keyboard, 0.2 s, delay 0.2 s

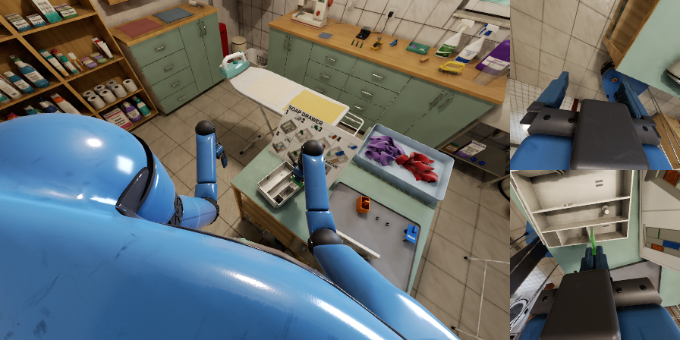R 208 716 383, 0 100 0, 72 0 70, 7. L -198 724 490, 0 100 0, 89 0 -45, 94. Base. Camera 861, 0 86 52, 100 0 0

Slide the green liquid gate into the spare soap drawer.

R> a37 f2 w14 e1 x6
